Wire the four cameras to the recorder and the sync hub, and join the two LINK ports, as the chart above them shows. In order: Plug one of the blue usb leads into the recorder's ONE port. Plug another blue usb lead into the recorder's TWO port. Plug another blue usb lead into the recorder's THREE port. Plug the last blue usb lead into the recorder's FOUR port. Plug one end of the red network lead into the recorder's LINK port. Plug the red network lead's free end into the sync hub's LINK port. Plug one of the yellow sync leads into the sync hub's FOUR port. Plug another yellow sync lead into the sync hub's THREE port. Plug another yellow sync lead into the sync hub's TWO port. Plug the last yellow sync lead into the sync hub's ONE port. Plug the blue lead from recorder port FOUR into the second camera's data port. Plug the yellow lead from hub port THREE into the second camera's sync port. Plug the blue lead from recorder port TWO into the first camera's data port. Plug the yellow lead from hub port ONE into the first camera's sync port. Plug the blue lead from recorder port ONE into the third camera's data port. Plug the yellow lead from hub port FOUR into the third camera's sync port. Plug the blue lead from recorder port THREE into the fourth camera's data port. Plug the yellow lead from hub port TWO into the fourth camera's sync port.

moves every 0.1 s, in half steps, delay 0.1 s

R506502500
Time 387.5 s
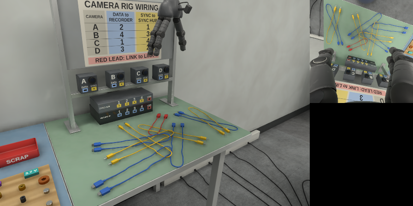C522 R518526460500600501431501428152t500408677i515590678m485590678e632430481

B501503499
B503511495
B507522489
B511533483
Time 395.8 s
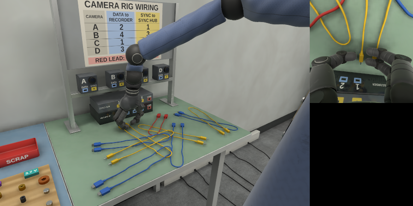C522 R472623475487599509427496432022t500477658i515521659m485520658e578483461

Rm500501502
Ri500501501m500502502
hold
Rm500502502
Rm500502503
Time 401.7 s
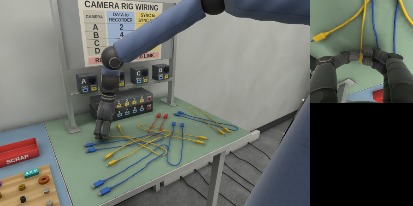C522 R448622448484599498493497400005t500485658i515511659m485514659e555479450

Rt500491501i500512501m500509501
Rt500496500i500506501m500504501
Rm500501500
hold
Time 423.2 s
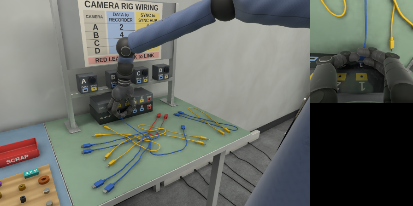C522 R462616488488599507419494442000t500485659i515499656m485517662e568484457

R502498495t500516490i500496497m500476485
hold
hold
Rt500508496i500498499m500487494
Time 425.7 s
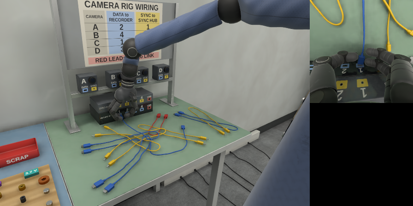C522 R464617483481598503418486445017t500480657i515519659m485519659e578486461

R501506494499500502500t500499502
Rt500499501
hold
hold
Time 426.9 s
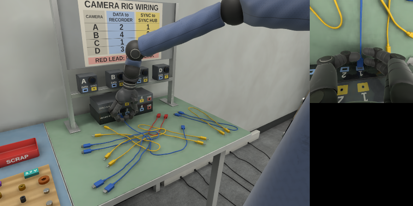C522 R465618483480598502418484445005t500487659i515510660m485519661e579487462

Rt500504500
Rt500499499i500499499m500498499
Rt500504496i500496497m500494497
Rt500508495i500493496m500491496
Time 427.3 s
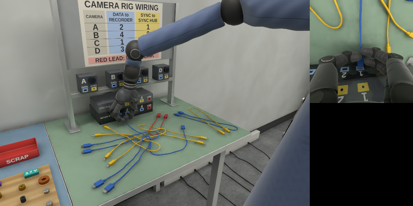C522 R465618483480598502418484445002t500488659i515508660m485518660e579487462

Rt500509495i500493496m500491496
Rt500507497i500495498m500493498
Rt500506496
hold
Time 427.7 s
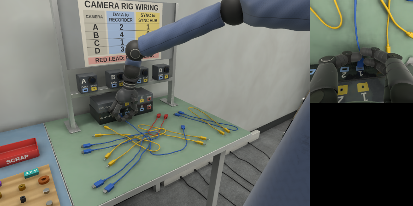C522 R465618483480598502418485445000t500489659i515505659m485517660e579487462

Rt500507496m500493497
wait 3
R497496501
R496496505
R492496507t500508495i500495497m500492497e485504495
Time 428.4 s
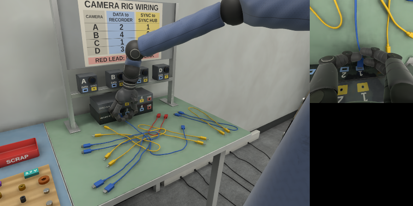C522 R464618483480598502418485445000t500490659i515505659m485517660e579487461

R491496509t500509494i500493496m500491496e483502494
R492494512t500511493i500492496m500490496
R493494515t500512492i500491495m500488495
R491494516t500514490i500490494m500487494
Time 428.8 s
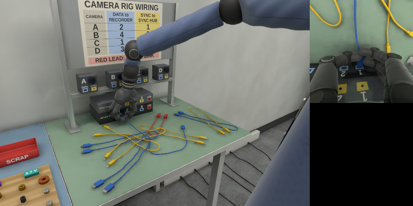C522 R464618483480598502418485445000t500490659i515505659m485516660e577487461

R490496517t500515489i500489493m500486493
hold
hold
hold
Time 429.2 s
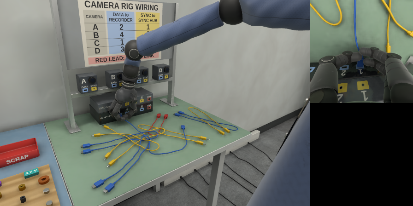C522 R464618484480598502418485445000t500490659i515504659m485516659e577487461

R496496505
R501496498
R502496496
hold
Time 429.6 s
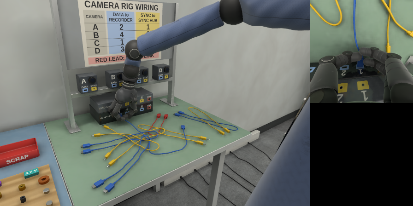C522 R464618484480598502418485445000t500490659i515504659m485516659e578487461

hold
Rm500486494
Rt500509493i500496496m500490496
Rt500497498i500508499m500498498
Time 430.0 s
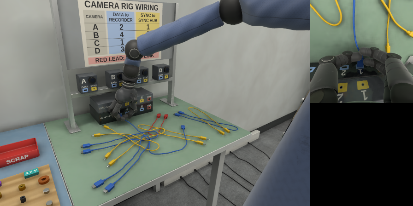C522 R464618484480598502418485445000t500490659i515504659m485516660e578487461

Rt500489500i500516501m500504501
Rt500487500i500517502m500505501
Rt500488501m500506501
R499498497t500496500i500504500m500503500
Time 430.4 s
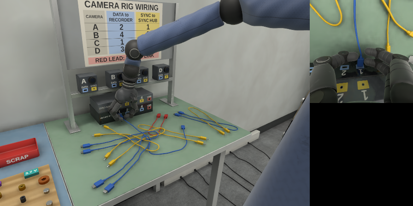C522 R464618484480598502418485445021t500477659i515520660m485520660e578487461

Ri500501500m500501500
Rt500502500
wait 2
R502494496
R502492496
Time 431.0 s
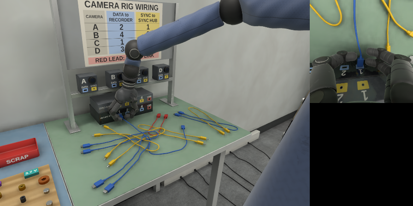C522 R464618484480598502418484445021t500478659i515521660m485522660e578487461

R500490496
R500490496
hold
hold
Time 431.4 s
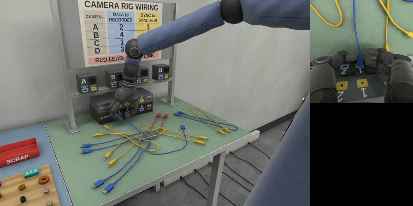C522 R464617483480598502418484445021t500478659i515521660m485522660e579486461

hold
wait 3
R507482484t500497500i500503500m500503500
R514468469500498500500
R516460450500488500500t500497500m500502500e514472502
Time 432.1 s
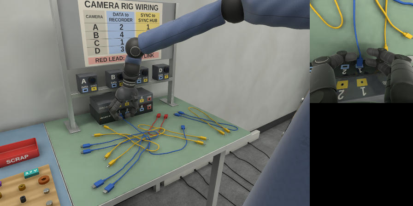C522 R466613481480598502418485445025t500476659i515523660m485523660e581484462

R512460435501474498500e505466498
R498462422503458497500e484462491
R483470413504446495500e465466484
R466476412504436495500e443468476
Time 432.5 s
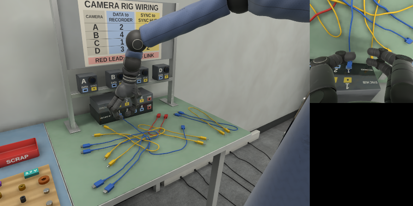C522 R466607467481598500433487427027t500474659i515524660m485524660e582477461

R451482414506430496500e430472470
R442486421505428498500e422472464
R438494423505428498500e415478459
R434498428507432499500e413482454
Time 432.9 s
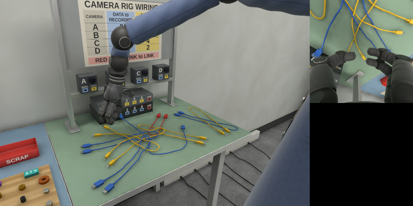C522 R454604448485599494485492401027t500474659i515524660m485524660e564467453

R430500431506434501500
R432504438504444502500
R438510448504458502500
R448518459504474502500
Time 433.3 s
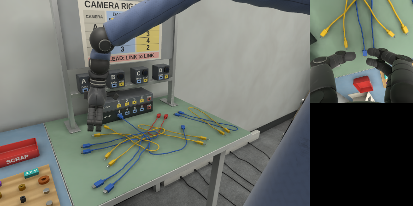C522 R441605436487599492523495403027t500474659i515524660m485524660e551465445

R460522468502486501500
R478514481
R493504492
hold
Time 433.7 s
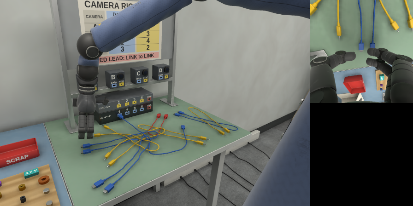C522 R434609431488599492533496406027t500474659i515524660m485524660e541469439

hold
hold
hold
R505518502500494500500e496512500
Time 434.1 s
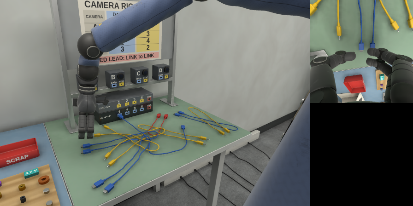C522 R434609431488599492533496406027t500474659i515524660m485524660e541469439

R513540506500490500500e495524502
R511550505502490501500
R505550502e497550507
R503540499499498502500e501556512
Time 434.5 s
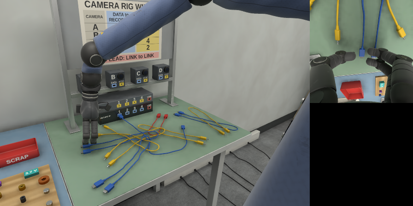C522 R436619432488599491538497408027t500474659i515524660m485524660e541475440

R503528499e504546511
R501512498e498530504
hold
hold
